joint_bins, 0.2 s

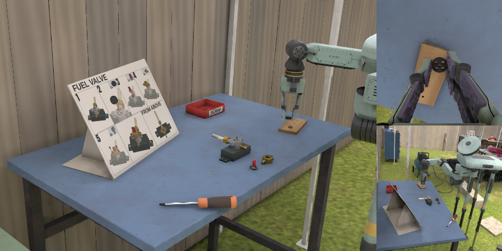R joints 77 106 -71 123 -66 96 -78, 589 -72 70, 0 0 -100, 79 62 0, 24. Torso joints 585. Base. Camera -384 1311 631, 70 -63 -35, -66 -75 3

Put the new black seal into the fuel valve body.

121 135 132 129 135 126 148 0 128 128 128 128
